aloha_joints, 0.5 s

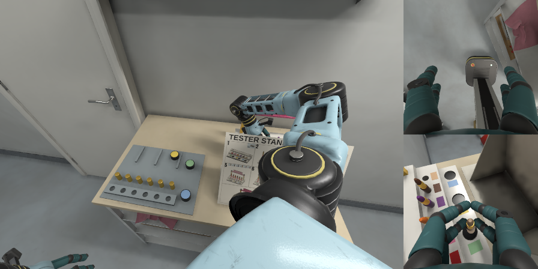R joints 69 92 -101 82 -97 100 70, 186 -612 119, -68 -8 -73, -16 99 5, 0, tips 19 -8 130, 19 7 129, -19 12 131, -19 -14 131. L joints 49 47 -67 120 -117 96 -24, 383 149 119, 0 0 -100, 0 -100 0, 112, tips 19 66 131, 19 -66 131, -19 -66 131, -19 66 131. Torso joints 811. Base. Head -50 45. Camera 105 -65 664, 45 -55 -70, -77 -64 0
[0.857, 0.814, -1.164, 2.087, -2.050, 1.673, -0.422, 1.00, 0.019, 0.066, 0.131, 0.019, -0.066, 0.131, -0.019, -0.066, 0.131, -0.019, 0.066, 0.131, 1.210, 1.607, -1.768, 1.426, -1.691, 1.737, 1.222, 0.00, 0.019, -0.008, 0.130, 0.019, 0.007, 0.129, -0.019, 0.012, 0.131, -0.019, -0.014, 0.131, 0.811, 0.000, 0.000, 0.000, -0.880, 0.778]

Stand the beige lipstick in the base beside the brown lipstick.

[0.857, 0.813, -1.164, 2.086, -2.050, 1.673, -0.423, 1.00, 0.019, 0.066, 0.131, 0.019, -0.066, 0.131, -0.019, -0.066, 0.131, -0.019, 0.066, 0.131, 1.153, 1.830, -1.840, 1.524, -2.077, 1.581, 0.885, 0.00, 0.019, -0.008, 0.129, 0.019, 0.006, 0.129, -0.019, 0.006, 0.128, -0.019, -0.007, 0.129, 0.811, 0.000, 0.000, 0.000, -0.880, 0.778]
